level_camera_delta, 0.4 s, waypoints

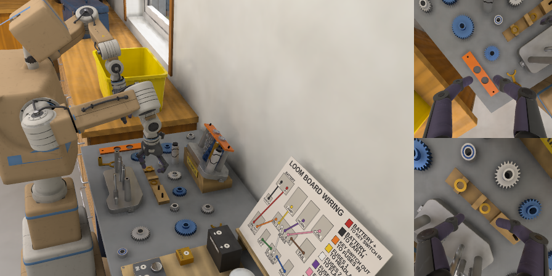R -157 934 1292, 1 99 11, 89 4 -45, 55, tips 0 -42 143, 0 30 132. L -296 829 1524, 19 98 -4, -21 0 -98, 38, tips 0 27 146, 0 -27 147. Base. Camera 1865, 3 51 86, 100 -7 0

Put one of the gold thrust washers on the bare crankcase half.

R502506502509453495482t500513492i500492497 L500501500500500500501t500500500i500500500 B500500500
